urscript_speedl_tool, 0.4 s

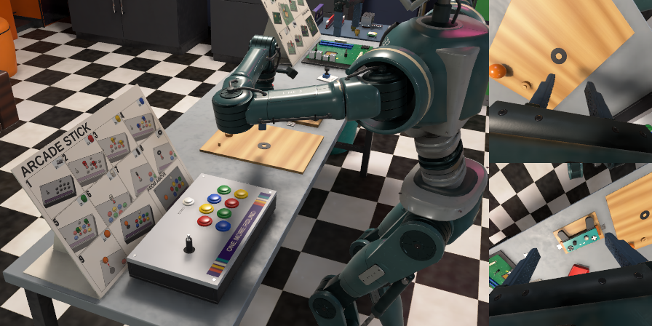R 309 482 1547, 0 100 0, -59 0 -81, 110. L 53 671 1307, 0 100 -1, 10 -1 -99, 51. Base. Camera 1629, 1 53 85, 100 -1 0

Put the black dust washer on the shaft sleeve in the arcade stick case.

speedl(in_tool([0.000, 0.000, 0.000, 0.00, 0.00, 0.00]), a=5) # right
rq_move(0) # right
speedl(in_tool([0.030, -0.063, 0.103, 0.00, 0.00, 0.00]), a=5) # left
rq_move(136) # left
set_base([0.000, 0.000, 0.000])
